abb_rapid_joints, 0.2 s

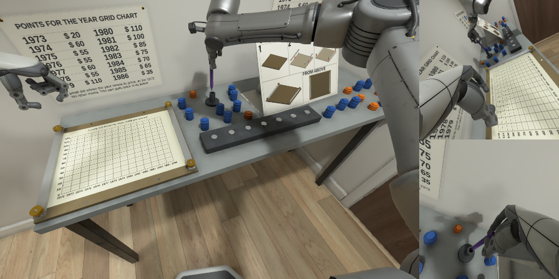R joints 97 43 -90 84 70 -62 70, 809 -96 950, 0 0 -100, 100 -1 0, 0, tips 18 39 122, 19 63 123, 7 47 69, -11 45 62. L joints 91 95 -82 112 123 -55 -27, 576 365 982, 1 0 -100, -54 84 0, 20, tips 16 -25 122, 17 -76 123, 7 -47 80, -11 -44 71. Torso joints 577. Base. Camera 135 -8 1275, 67 -8 -74, -12 -99 0
T_ROB_R: MoveAbsJ [97.4,42.9,-90.1,83.9,70.0,-62.4,70.5], vmax, fine, tool0;
T_ROB_R: g_MoveTo 0.0;
T_ROB_R: Set_thumb [17.8,39.3,121.8];
T_ROB_R: Set_index [18.8,62.8,123.2];
T_ROB_R: Set_middle [7.2,47.4,68.8];
T_ROB_R: Set_ring [-10.7,45.1,61.6];
T_ROB_L: MoveAbsJ [91.4,94.9,-81.6,112.3,123.3,-54.7,-26.9], vmax, fine, tool0;
T_ROB_L: g_MoveTo 19.8;
T_ROB_L: Set_thumb [15.6,-25.3,121.7];
T_ROB_L: Set_index [17.2,-75.9,123.1];
T_ROB_L: Set_middle [6.6,-46.7,80.1];
T_ROB_L: Set_ring [-10.6,-43.6,71.4];
Set_torso [577.5];
Set_base [0.0,0.0,0.0];

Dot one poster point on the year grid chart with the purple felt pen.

T_ROB_R: MoveAbsJ [100.5,41.2,-90.5,86.4,71.0,-65.0,74.2], vmax, fine, tool0;
T_ROB_R: Set_thumb [18.6,49.5,118.3];
T_ROB_R: Set_index [20.4,51.9,118.2];
T_ROB_R: Set_middle [7.2,48.3,67.8];
T_ROB_R: Set_ring [-10.6,45.5,60.7];
T_ROB_L: MoveAbsJ [91.5,94.9,-81.5,112.2,123.3,-54.8,-26.9], vmax, fine, tool0;
T_ROB_L: g_MoveTo 19.7;
T_ROB_L: Set_thumb [15.2,-25.0,121.8];
T_ROB_L: Set_index [17.0,-76.1,123.2];
T_ROB_L: Set_middle [6.6,-46.8,80.2];
T_ROB_L: Set_ring [-10.6,-43.1,70.8];
Set_torso [576.6];
Set_base [-0.1,0.0,0.0];
